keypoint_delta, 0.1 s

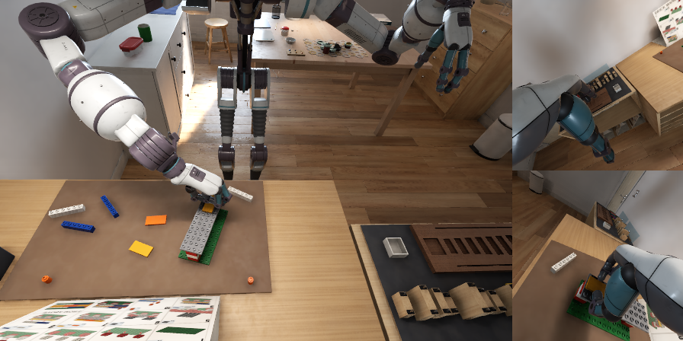R -103 661 446, 6 100 -3, 97 -7 -23, 13, tips 24 34 133, 26 80 135, 9 54 86. L 552 336 721, 0 100 0, -6 0 100, 119, tips 21 13 152, 30 -130 154, 6 -130 154. Base. Camera 748, 4 74 67, 100 -6 0

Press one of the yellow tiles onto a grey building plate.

R500504501505499498496499500t500501499i500497499m500500500 L500501500 B500500500
